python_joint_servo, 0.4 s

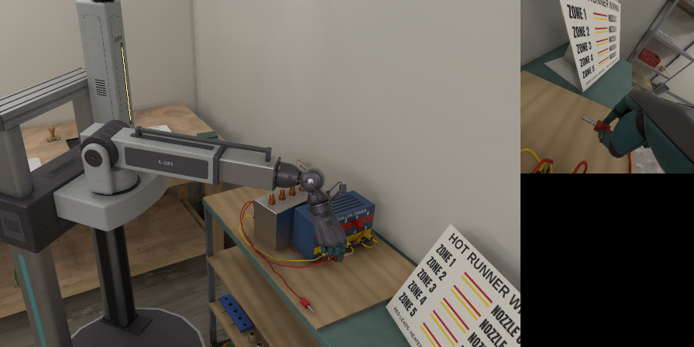R joints -10 87 140 -24 -64 67, 758 75 970, 6 18 -98, 68 -72 -10, 0, tips 15 39 120, 16 63 122, 7 32 70, -8 29 64, -17 31 56. Torso joints 704. Base. Camera 1029 -1101 1884, -35 80 -48, 91 41 1
arm.servo_j([-0.175, 1.524, 0.140, -0.416, -1.116, 1.161])
arm.gripper.move(0.000)
arm.move_thumb(0.015, 0.039, 0.120)
arm.move_index(0.016, 0.063, 0.122)
arm.move_middle(0.007, 0.032, 0.070)
arm.move_ring(-0.008, 0.029, 0.064)
arm.move_little(-0.017, 0.031, 0.056)
torso.move(0.704)
base.move(0.000, 0.000, 0.000)

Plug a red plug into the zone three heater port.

arm.servo_j([-0.154, 1.541, 0.135, -0.284, -1.018, 0.846])
arm.move_thumb(0.020, 0.073, 0.099)
arm.move_index(0.024, 0.021, 0.100)
arm.move_ring(-0.008, 0.029, 0.062)
arm.move_little(-0.016, 0.031, 0.057)
